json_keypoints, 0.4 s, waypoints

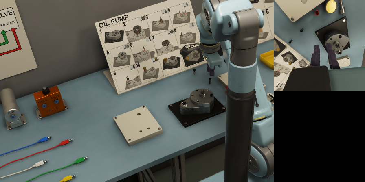R 484 -92 125, 0 0 -100, -96 27 0, 18. Camera -518 540 972, 75 -25 -61, -40 -91 -12
{"arm": {"points": [483.8, -91.9, 244.9, 501.6, -96.7, 124.9, 465.4, -86.8, 125.0]}}

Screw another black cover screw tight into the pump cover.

{"arm": {"points": [526.4, -111.9, 243.4, 543.0, -102.4, 123.4, 510.8, -121.7, 123.3]}}
